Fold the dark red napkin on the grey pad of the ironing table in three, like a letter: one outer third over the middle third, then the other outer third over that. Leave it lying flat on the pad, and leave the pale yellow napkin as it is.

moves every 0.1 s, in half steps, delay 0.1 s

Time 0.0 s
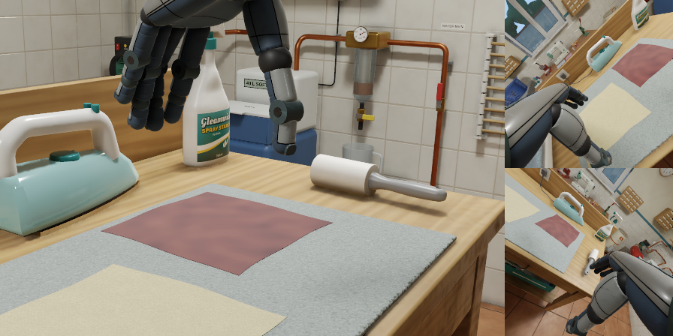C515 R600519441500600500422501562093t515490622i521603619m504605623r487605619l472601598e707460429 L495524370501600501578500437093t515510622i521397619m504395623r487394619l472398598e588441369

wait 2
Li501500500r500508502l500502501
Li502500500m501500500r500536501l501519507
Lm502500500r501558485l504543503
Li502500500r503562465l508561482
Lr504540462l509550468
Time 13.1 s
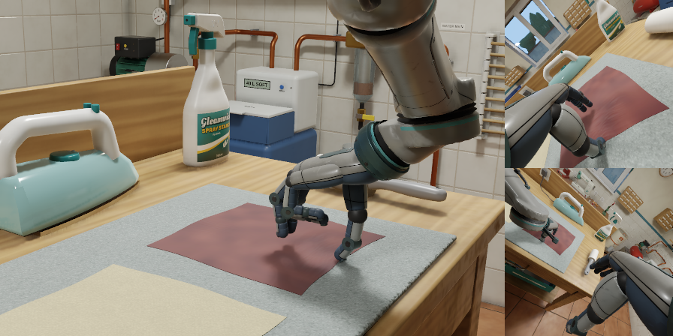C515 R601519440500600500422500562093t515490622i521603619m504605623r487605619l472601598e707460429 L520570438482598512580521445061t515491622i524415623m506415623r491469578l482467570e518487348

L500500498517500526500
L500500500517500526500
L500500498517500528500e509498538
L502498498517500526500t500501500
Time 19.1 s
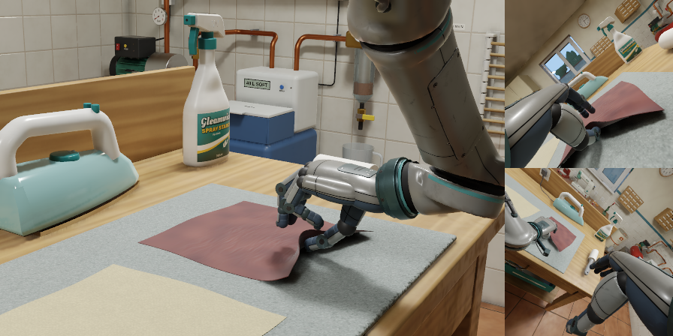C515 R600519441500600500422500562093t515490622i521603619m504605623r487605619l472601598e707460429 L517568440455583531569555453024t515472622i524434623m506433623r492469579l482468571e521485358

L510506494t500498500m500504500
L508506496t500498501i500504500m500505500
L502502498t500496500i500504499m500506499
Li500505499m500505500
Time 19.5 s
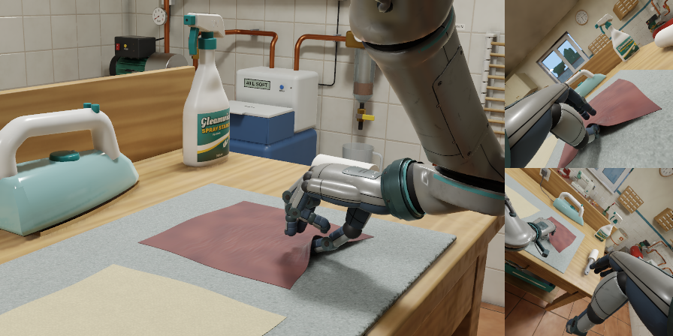C515 R600519441500600500422500562093t515490622i521603619m504605623r487605619l472601598e707460429 L519570439456585530570553452017t515469622i524438623m506436623r492469578l482468570e521485358

Lt500496500i500503499m500505500
Lt500496500i500501500m500504500
Lt499496500m500505500
Lt499496500m500505500
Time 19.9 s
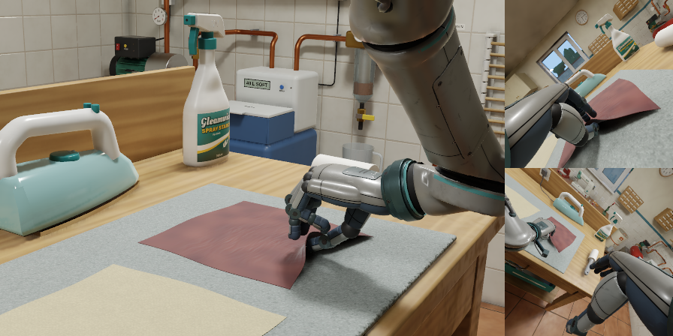C515 R600519441500600500422500562093t515490622i521603619m504605623r487605619l472601598e707460429 L519570439456585530570553452008t516465622i524442622m506442623r492469578l482468570e521485358

Lt500496500i500503499m500505500
L500498500498500498500t500496500i500504499m500505500
L496494504492500490500t500496500m500505500
L492490506488500484500t500495500i500498501m500505500
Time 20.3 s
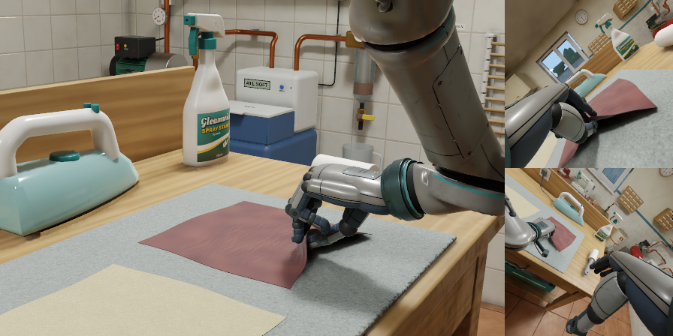C515 R600519441500600500422500562093t515490622i521603619m504605623r487605619l472601598e707460429 L519569439457585530570552452000t515460622i524444621m506448623r492469578l482468570e521485358

L490486508488500482500t500494499i500503499e489506460
L490486508487500480500t500493499
L488488508487500478500t500492499
L486488510487500478500t500497498i500502499
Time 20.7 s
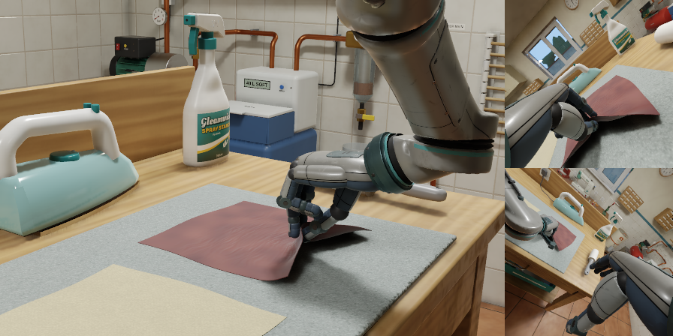C515 R600519441500600500422500562093t515490622i521603619m504605623r487605619l472601598e707460429 L517567440469593521576538447000t515460623i524446621m507449625r492469578l482468570e519486350

L486490510485500478500t500497498i500502499
L488490510487500480500
L494494504492500488500i500493502
Lt500497499
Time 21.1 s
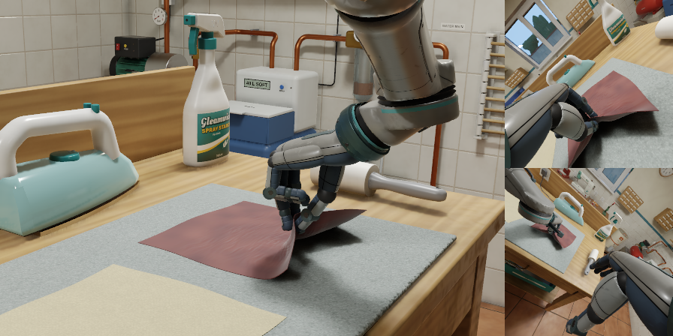C515 R600519441500600500422500562093t515490622i521603619m504605623r487605619l472601598e707460429 L515565442484598511581519444000t515461623i524448620m507449625r492469578l482468570e518486347

L500500500
Lt500496499i500493502m500504498
Lt501491497i499497501m499507497r500500499l500500499
Lt501486495i499501500m499509496r500501496l501501497
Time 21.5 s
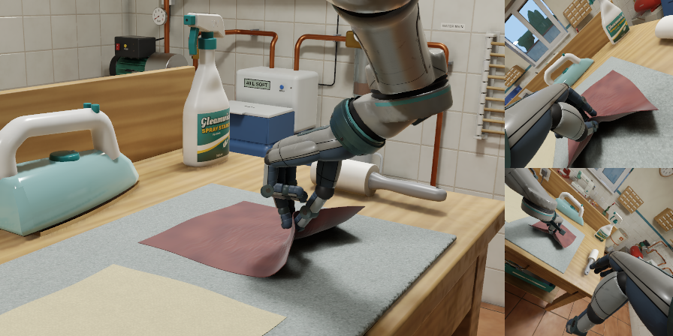C515 R600519441500600500422500562093t515490622i521603619m504605623r487605619l472601598e707460429 L515565442486599510581517444001t515461623i524440622m507449625r492469578l482468570e518485347

Lt501484493i499505499m498510495l502501496
Lr500501496
Li500503499r500501496l502500496
Lt500488495r500501496l501501496
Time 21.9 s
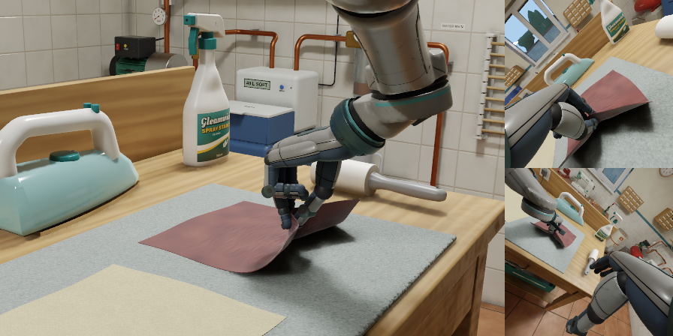C515 R600519441500600500422500562093t515490622i521603619m504605623r487605619l472601598e707460429 L515565442486598510581517444000t517456622i523442622m506450624r492470575l483469566e518485347

Lr500501496l501501496
Lr500501496l501501496
Lr500501496
Lr500501496l500500498
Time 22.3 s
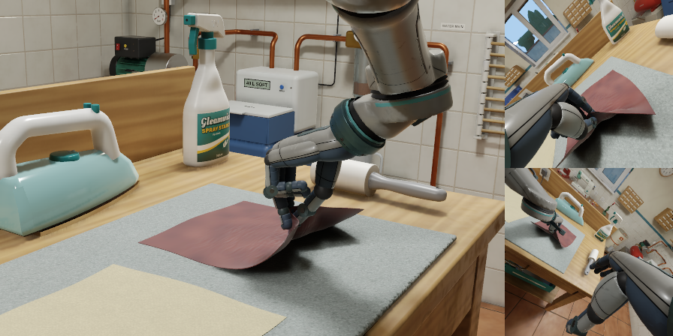C515 R600519441500600500422500562093t515490622i521603619m504605623r487605619l472601598e707460429 L515565442486598510581517444000t517454621i523441622m505450624r492471571l484470562e518485347

Lr500501496l500499498
Lr500500496
Ll500499499
L498500502498500498500r500500497l500499499
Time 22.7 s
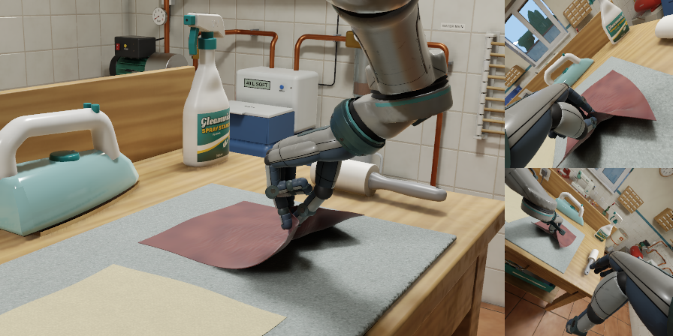C515 R600519441500600500422500562093t515490622i521603619m504605623r487605619l472601598e707460429 L515565442486598510581517444000t517454621i523441622m505450624r492472567l483470558e518485347

L490500506492500488500
L482500512487500480500r499500497
L480500513485500476500l501500500
L480500513483500476500
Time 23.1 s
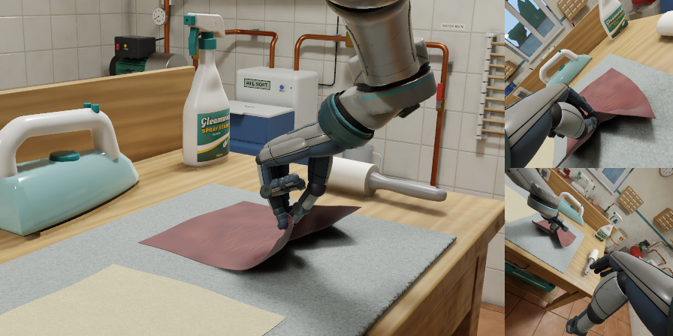C515 R600519441500600500422500562093t515490622i521603619m504605623r487605619l472601598e707460429 L513565443494600504582508444000t517454621i523441622m505450624r492472564l483469557e519485347

L482498514483500476500
L482500514485500476500
L482504514485500478500
L482508514485500478500
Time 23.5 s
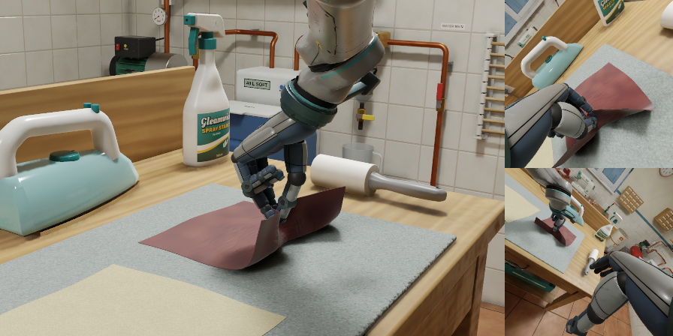C515 R600519441500600500422500562093t515490622i521603619m504605623r487605619l472601598e707460429 L509565445512599491581485444000t517454621i524441622m505450624r492472564l483469556e519485352

L480510513485500476500
L480510513485500476500
L482508514485500476500
L484510512487500480500
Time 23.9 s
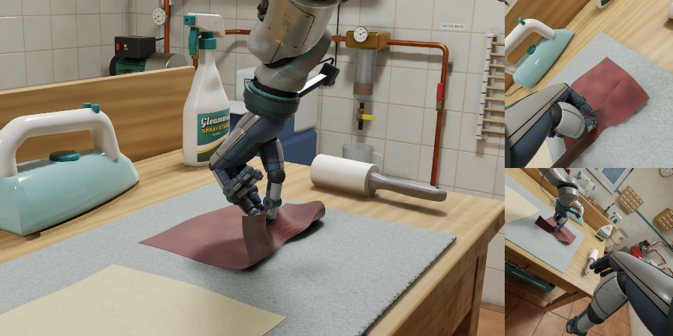C515 R600519441500600500422500562093t515490622i521603619m504605623r487605619l472601598e707460429 L506567448530593479577464447000t517454621i524441622m505450624r492472564l483469556e521488361

L488516510492500490500
L492518506
L496510502500500500500
hold
